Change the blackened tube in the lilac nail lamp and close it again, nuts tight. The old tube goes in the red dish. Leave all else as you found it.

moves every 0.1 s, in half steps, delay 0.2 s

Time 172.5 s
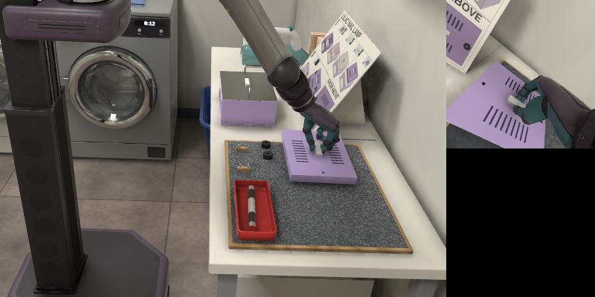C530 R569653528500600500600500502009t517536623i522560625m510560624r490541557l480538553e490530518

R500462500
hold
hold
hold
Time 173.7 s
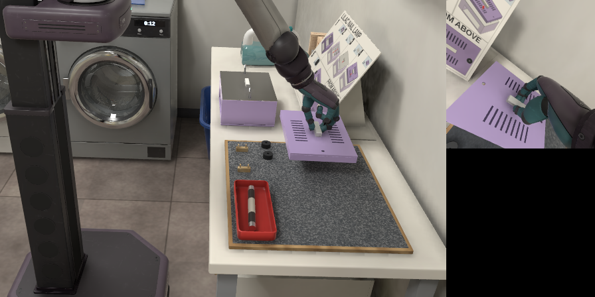C530 R565638530500600500600500502009t517536623i522560625m510560624r490541557l480538553e486517520

R370436574e432424487
R385448597e456436510
R404462621499498502500e485450537
R431478642499498502500e517468561
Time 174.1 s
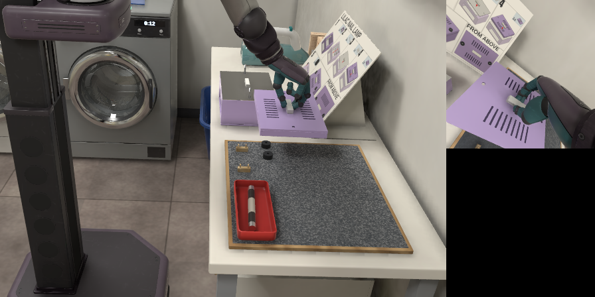C530 R546627539501600499600499502009t517536623i522560625m510560624r490541557l480538553e475503516

R450490653e538484577
R464494657497498501500e551494588
R467496655e551498595
R469496656
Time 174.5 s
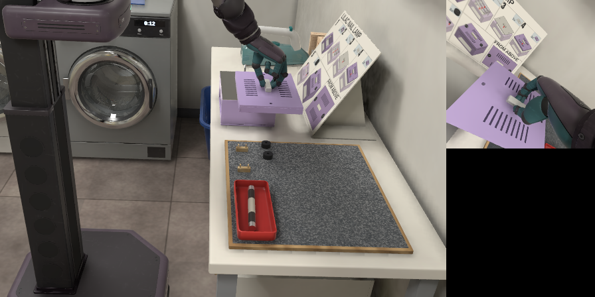C530 R535624562501600499600499503009t517536623i522560625m510560624r490541557l480538553e475497524

R470496654500498500500
R473498640500498500500
R476500617e533516579
R483508579
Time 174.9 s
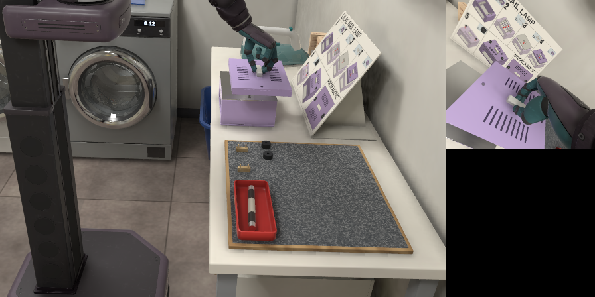C530 R531624587501600498600499504009t517536623i522560625m510560624r490541557l480538553e484497539

R488516544
R493514517
hold
hold
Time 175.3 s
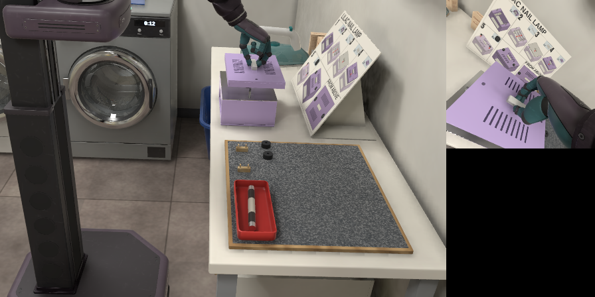C530 R529625600501600497600499504009t517536623i522560625m510560624r490541557l480538553e489500550

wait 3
R499498497
R498498495
hold
hold
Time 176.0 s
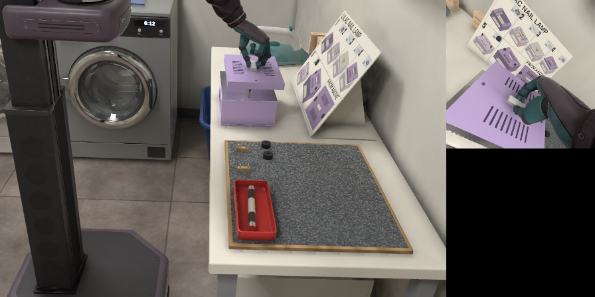C530 R528626600501600498600499504009t517536623i522560625m510560624r490541557l480538553e490501550

hold
hold
R494498508
R488498518499500497500
R482502529
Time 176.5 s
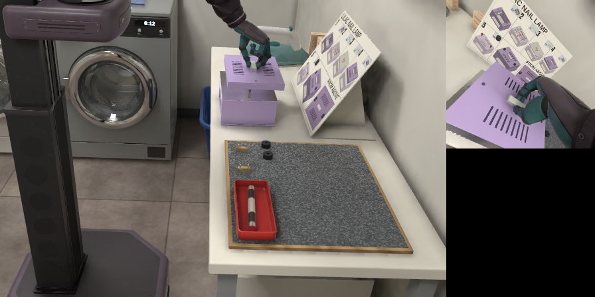C530 R528626600501600498600499504009t517536623i522560625m510560624r490541557l480538553e489501550

R478506533
R481510526
R488514514
R495516504
